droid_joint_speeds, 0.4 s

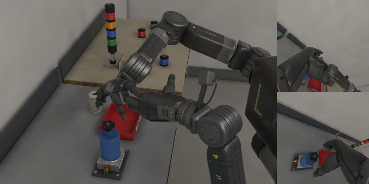R joints 114 24 -103 87 75 -99 106, 555 -154 1100, 0 0 -100, 67 -74 0, 96, tips 15 -10 124, 21 104 125, 4 104 125, -12 104 122, -28 103 103. L joints 64 24 -11 114 69 -75 96, 468 65 1342, 1 -100 -6, -100 -1 8, 96, tips 15 12 123, 21 -106 124, 4 -106 125, -13 -107 122, -28 -104 102. Torso joints 310. Camera 600 728 1775, -13 -81 -57, -99 16 -1

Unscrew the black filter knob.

[-0.19, -0.02, -0.07, -0.03, -0.14, 0.14, 0.08, 0.33, 0.001, 0.031, 0.000, 0.000, -0.030, 0.001, 0.000, -0.029, 0.000, 0.000, -0.030, 0.000, 0.002, -0.029, 0.009, -0.01, 0.00, 0.00, 0.01, 0.00, 0.00, 0.00, 0.00, 0.000, 0.000, 0.000, 0.000, 0.000, 0.000, 0.000, 0.000, 0.000, 0.000, 0.000, 0.000, 0.000, 0.000, 0.000, 0.002]
